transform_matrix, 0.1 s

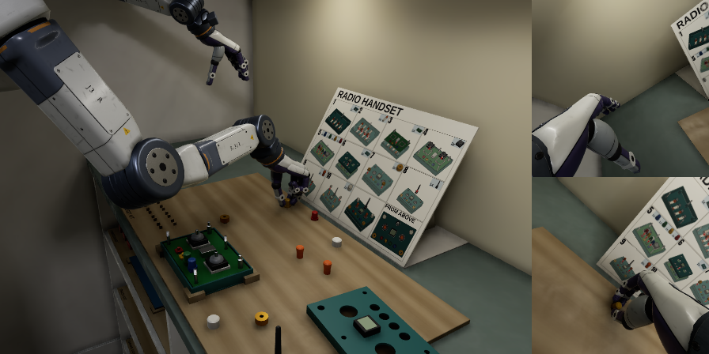R 627 -161 28, 0 0 -100, 100 0 0, 10, tips 15 33 125, 24 59 126, 7 58 126, -10 40 66, -22 39 60. L 664 167 268, 0 0 -100, -100 1 0, 96, tips 15 12 123, 21 -106 124, 4 -106 125, -13 -106 122, -28 -104 102. Base. Camera 21 -934 509, 53 75 -39, 82 -58 0
right matrix: 0.001 1.000 0.002 0.627 1.000 -0.001 0.001 -0.161 0.001 0.002 -1.000 0.028; gripper: 0.010; thumb: 0.015 0.033 0.125; index: 0.024 0.059 0.126; middle: 0.007 0.058 0.126; ring: -0.010 0.040 0.066; little: -0.022 0.039 0.060
left matrix: -0.009 -1.000 0.003 0.664 -1.000 0.009 0.002 0.167 -0.002 -0.003 -1.000 0.268; gripper: 0.096; thumb: 0.015 0.012 0.123; index: 0.021 -0.106 0.124; middle: 0.004 -0.106 0.125; ring: -0.013 -0.106 0.122; little: -0.028 -0.104 0.102
base: 0.000 0.000 0.000

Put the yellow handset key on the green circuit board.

right matrix: 0.001 1.000 0.002 0.627 1.000 -0.001 0.001 -0.162 0.001 0.002 -1.000 0.028; gripper: 0.000; thumb: 0.015 0.036 0.125; index: 0.024 0.053 0.126; middle: 0.007 0.055 0.126; little: -0.021 0.039 0.060
